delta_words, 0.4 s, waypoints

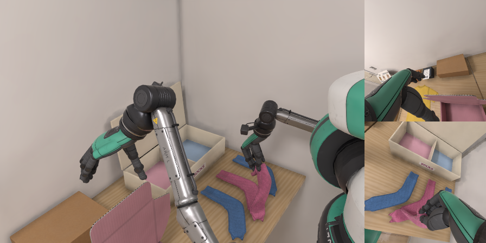R 237 762 978, 25 91 -35, -56 42 71, 0, tips 15 39 124, 22 51 126, 3 51 125, -12 47 122, -28 49 109. L -159 484 612, 0 100 0, 99 0 -15, 96, tips 15 12 123, 21 -106 124, 4 -106 125, -13 -107 122, -28 -104 102. Base. Camera 913, -1 50 86, 100 3 0

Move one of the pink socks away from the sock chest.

R left 46 down 92 away 91 tipaway 18 ccw 8 tipleft 19t502518493i498489496m501496498r500501500l500500500 L right 0 B500500500
